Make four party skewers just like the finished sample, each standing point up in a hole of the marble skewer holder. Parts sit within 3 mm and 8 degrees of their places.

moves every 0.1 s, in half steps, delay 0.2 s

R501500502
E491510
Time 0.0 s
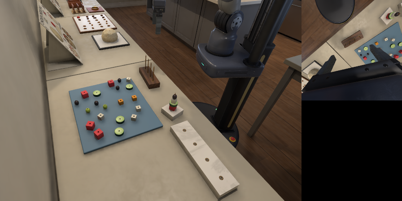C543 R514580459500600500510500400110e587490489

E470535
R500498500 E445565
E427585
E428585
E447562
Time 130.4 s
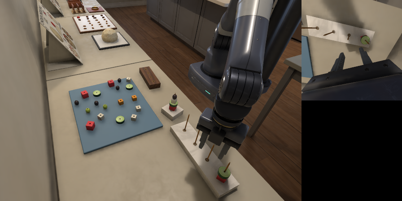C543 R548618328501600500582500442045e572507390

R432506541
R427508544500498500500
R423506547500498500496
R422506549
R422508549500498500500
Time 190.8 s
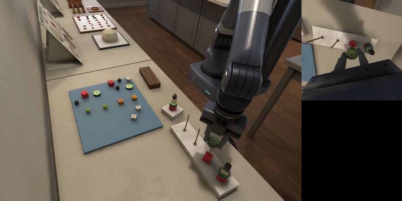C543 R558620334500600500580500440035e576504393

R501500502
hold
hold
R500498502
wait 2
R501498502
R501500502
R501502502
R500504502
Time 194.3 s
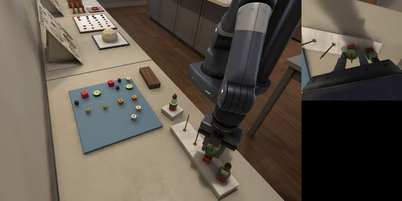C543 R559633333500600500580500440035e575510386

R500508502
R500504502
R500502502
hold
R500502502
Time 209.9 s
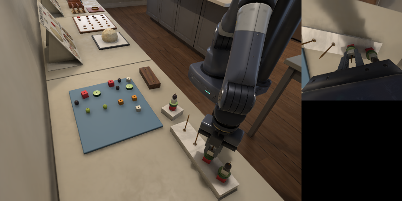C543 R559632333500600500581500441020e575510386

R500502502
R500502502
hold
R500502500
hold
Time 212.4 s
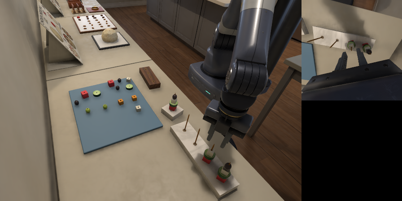C543 R559617333500600500581500441032e577503394

R485498509
R471498516500502500500
R464500520
R464502520500502500504
R457500523
R450498527500502500500
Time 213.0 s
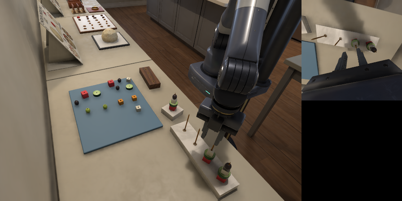C543 R553617336500600500580500440032e574503396

R445500530500502500497
R441502533500502500500
R438506534500504500500
R436508536
R431506539500502502500
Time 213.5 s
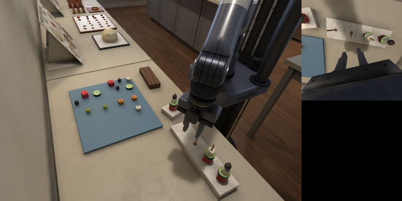C543 R538618344501600500579500439033e567503399

R426506542500504502500
R424506541
R425506539500502500504
R424506541500504500500
R422508543
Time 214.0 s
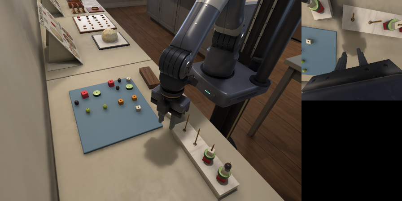C543 R517620355501600500577499436034e557505403

R419508544500504502500
R417508544500504502500
R417508544500504500500
R415508545502504500500
R417508546501504502500
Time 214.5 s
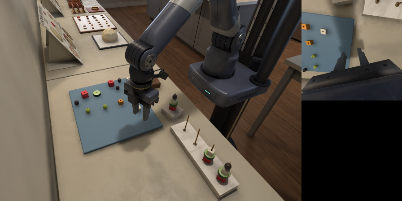C543 R496623365501600500575499434037e544510407

R417508546500504502500
R416506548
R416506548500504500500
R419504544
R422506541500504502500
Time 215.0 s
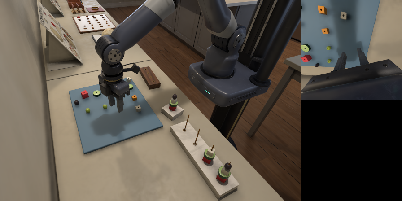C543 R473625378501600500573499431037e531518412

R424506541
R424506541
R426506540
R429508538
R431506537
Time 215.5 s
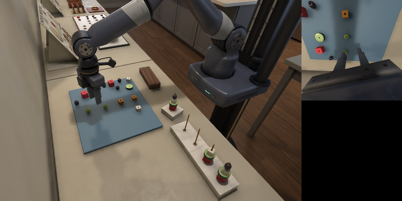C543 R451627389500600500571499429037e519530417

R436506534
R441512533
R447520530
R461532524
R478544513
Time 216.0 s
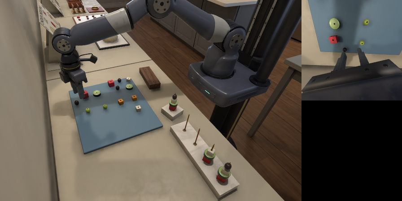C543 R433630399500600500571499429037e509547421

R492548506
R498544501
R500536500
R500530498
R500518500
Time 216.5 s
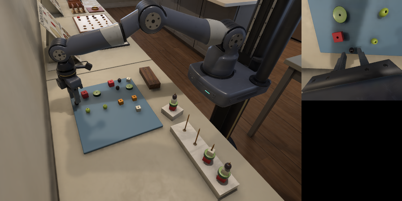C543 R428642401500600500571500429037e506557422

hold
hold
hold
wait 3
R502498500
R504498499
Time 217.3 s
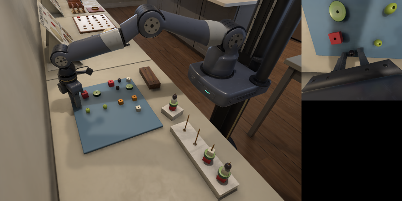C543 R428645401500600500571500429037e506559421

hold
hold
hold
R502504500
R502506500
R504504501
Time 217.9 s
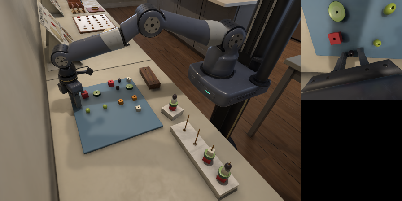C543 R428646401500600500571500429037e506559421

hold
hold
hold
R501498502500500500497
hold
R502498500500500500497
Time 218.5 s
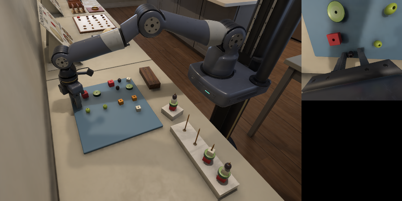C543 R429646401500600500571500429034e506559421

hold
R502500500500500500497
hold
R502498500500500500497
hold
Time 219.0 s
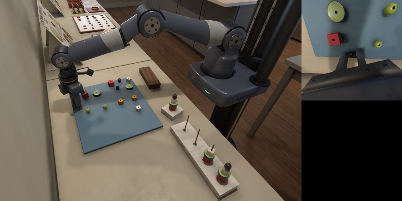C543 R429647401500600500571500429028e506559421

R502498500500500500497
hold
R501498502500500500497
hold
R502498500500500500497
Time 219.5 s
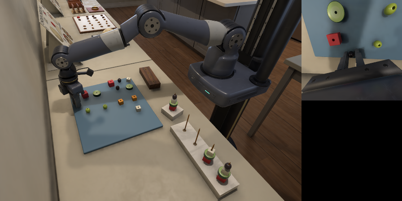C543 R429646401500600500571500429019e506559421

hold
hold
hold
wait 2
R500484502
R500468502
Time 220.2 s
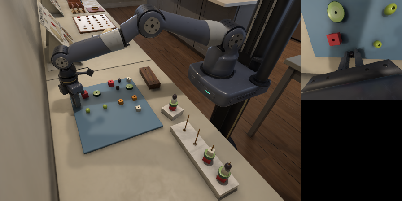C543 R429646401500600500571500429018e506559421

R502458500
R506456499
R516452492
R529456484
R543470477
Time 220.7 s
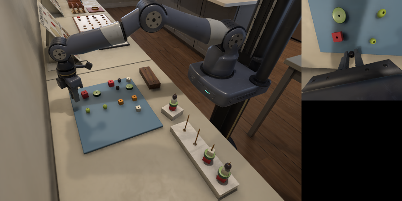C543 R430636400500600500571500429018e508551421

R554482472500498500500
R563486468
R567488469500498500500
R572488466500496500500
R575486465
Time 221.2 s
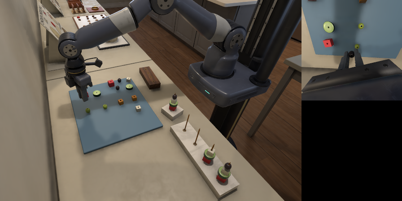C543 R445631392500600500572500430018e516535417

R577482463500496500500
R577482461
R582484460500498498500
R586484461499496498500
R584484461498496500500
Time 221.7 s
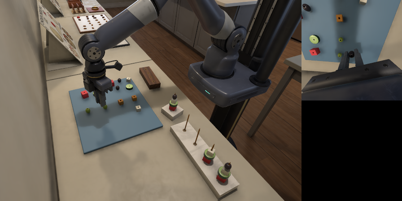C543 R466627381500600500574500433018e529521412

R581484462500496500500
R586484461
R588482460500496498500
R586482459
R584482459498496500500
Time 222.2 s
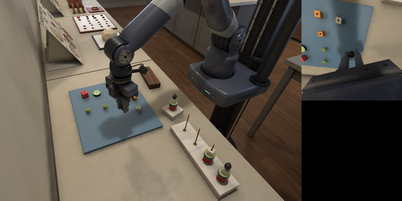C543 R491622369500600500577500436018e542511408

R587484457498496500500
R587486457500496500500
R582486458500496500500
R582486458
R582486458500496498500
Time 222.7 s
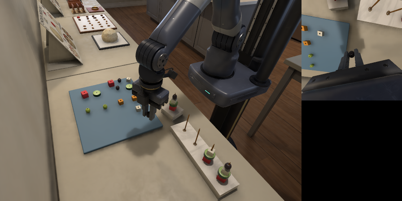C543 R512619357499600500579501438018e556504404

R579486462
R577484463498498500500
R575484463498498500500
R568486465
R563488468
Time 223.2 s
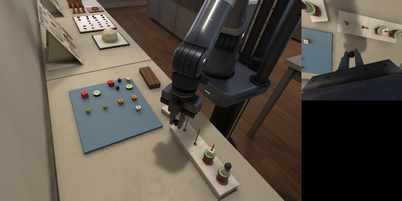C543 R534615346500600500580500440018e567502401

R560490472
R558492473
R556496474
R551500477
R544506480
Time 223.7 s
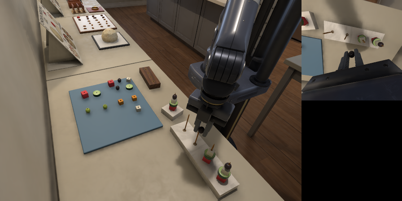C543 R550613337500600500580500440018e574501399

R537512482
R523520491
R509524498
R501518502
hold
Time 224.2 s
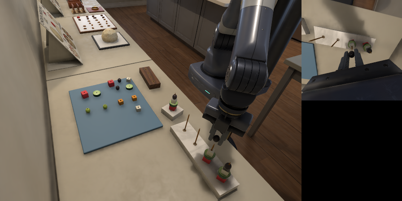C543 R559618333500600500580500440018e577503394

R500498502
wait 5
R499500504
hold
hold
hold
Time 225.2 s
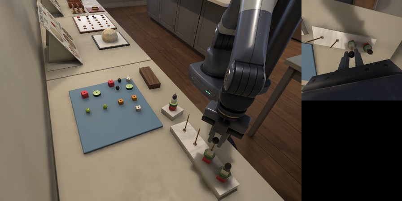C543 R558618333500600500580500440018e577503394

hold
R500502502
R501504502
R501504502
R500502502
R500502500
R500504500
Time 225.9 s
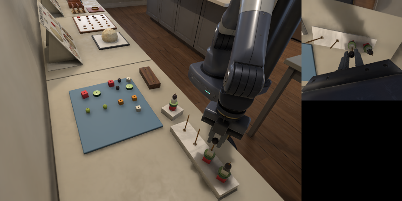C543 R559619333500600500580500440018e577504393

R500504502
R500504502
R500504502
R500506502
R501508502
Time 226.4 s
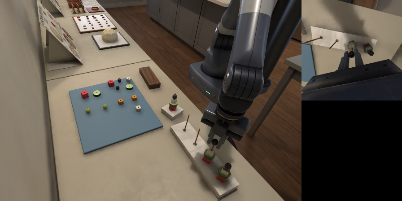C543 R558621333500600500580500440018e576504393

R501508502
R500508502
R500508502
R500510502
R500510502
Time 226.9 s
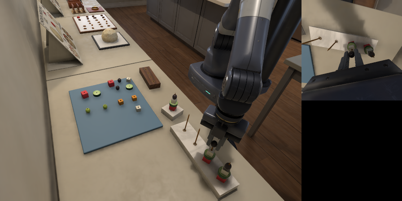C543 R558623333500600500580500440018e576506391

R500510502
R500508502
R500504502
R500502502
R500502502
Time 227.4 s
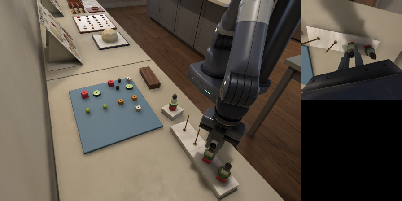C543 R558626333500600500580500440018e575507390

R500502502
R500502502
R500502502
R501502502
R501502502
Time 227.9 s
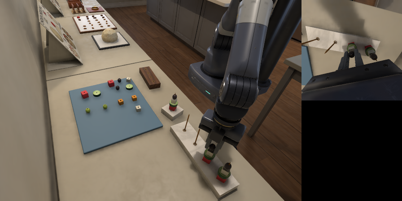C543 R558627333500600500580500440018e575507389

R501502502
R499502504
R501502504
R501502502
R500502500
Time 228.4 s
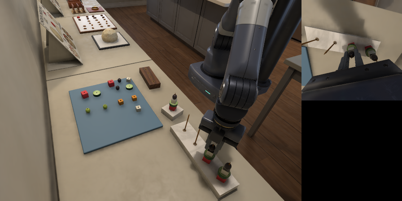C543 R558628333500600500580500440018e575507389

R500504502
R500498502
hold
hold
hold
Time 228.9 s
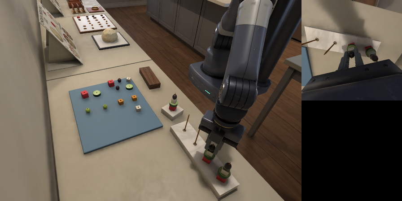C543 R558628333500600500580500440019e575507389

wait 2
R501500502500500500513
hold
R500498502
hold
R500494502
R500478502
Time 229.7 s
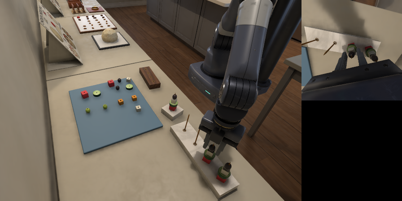C543 R559628333500600500580500440031e575507389

R501460502
R500452500
R500458500
R500474502
hold
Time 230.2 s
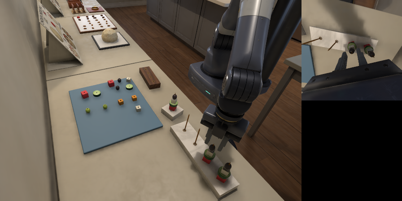C543 R559620333500600500580500440031e577504394

hold
hold
R489498510
R477498517
R468498523500502500500
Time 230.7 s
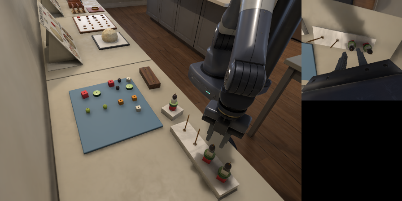C543 R558618334500600500580500440031e576503394

R461498525500504500504
R456498530500504500500
R455500534500504500500
R450500537500506500500
R445500538500506500500
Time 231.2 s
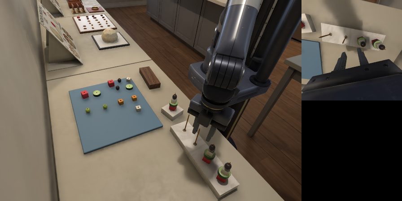C543 R546618342500600500578500438035e572502398

R441502541500506502500
R438506545500506502500
R433506547500506500500
R431506545500506500505
R427504544500506500500
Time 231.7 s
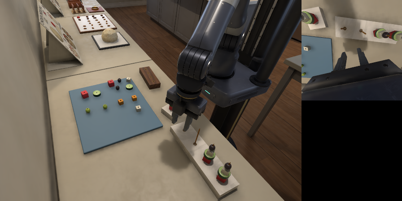C543 R530619352500600500575500434035e564502403

R427504544500506500500
R428506548500506502500
R425506554501508502500
R423504555502508500500
R418506556500508500500
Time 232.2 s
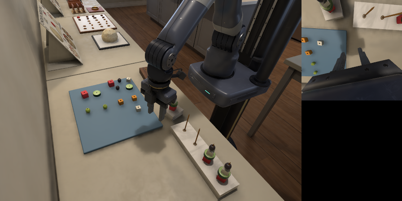C543 R510621365500600500570500429040e554504408

R418508556500508502500
R419506554500508502505
R418506556500506500500
R418506556500506500500
R423506555501508502500
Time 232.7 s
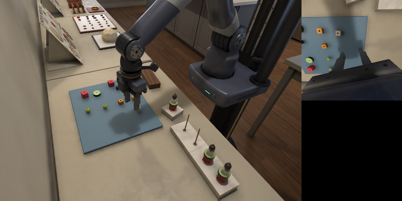C543 R488623380501600499565499424045e542508413

R425506554501508502500
R424506551500508500500
R422506551500508500503
R424506549
R428506548500502502497
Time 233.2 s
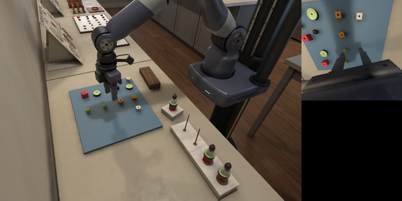C543 R464625396501600500559499419048e529516420

R431506547
R431506547
R434506544
R439506541
R445510538
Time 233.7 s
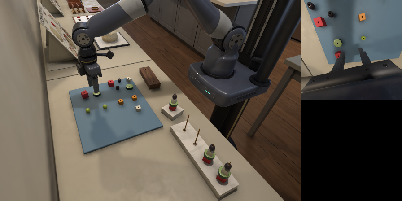C543 R446627407500600499559499419045e518528425

R450516535
R463530524502500500503
R480542516
R492546506500500500497
R498544501
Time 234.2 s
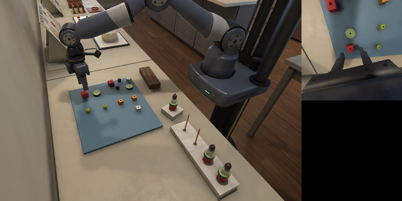C543 R435634415501600500559500419048e510540429

R500540500500500502500
R500530500
R502516500
hold
R502498500500500500503
